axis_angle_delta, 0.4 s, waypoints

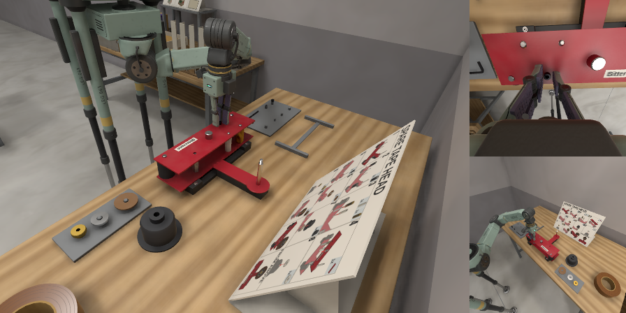R 633 31 108, 0 1 -100, 14 -99 -1, 18. Base. Camera 1178 -444 522, -56 56 -61, 68 73 5

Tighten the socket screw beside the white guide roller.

position: 0.0 0.1 0.1; rotation: 0.00 0.00 1.00 28.6
